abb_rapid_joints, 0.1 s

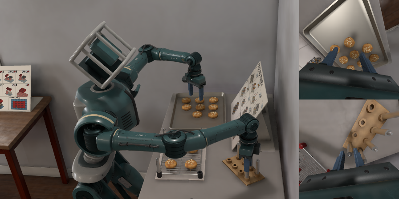R joints 89 11 -90 43 -90 89 -132, 623 -129 83, 0 0 -100, 28 96 0, 28. L joints 105 79 -99 112 -86 94 -102, 389 385 128, 0 0 -100, -71 71 0, 67. Torso joints 364. Base. Camera 539 -1399 1127, -19 85 -49, 98 16 -11
T_ROB_R: MoveAbsJ [89.3,11.1,-90.3,42.7,-90.1,89.3,-131.9], vmax, fine, tool0;
T_ROB_R: g_MoveTo 27.7;
T_ROB_L: MoveAbsJ [104.6,79.1,-99.3,111.7,-85.5,93.6,-102.5], vmax, fine, tool0;
T_ROB_L: g_MoveTo 67.5;
Set_torso [364.0];
Set_base [0.0,0.0,0.0];

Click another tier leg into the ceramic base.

T_ROB_R: MoveAbsJ [87.5,11.0,-90.8,42.8,-90.8,87.2,-131.7], vmax, fine, tool0;
Set_base [0.0,0.1,0.0];
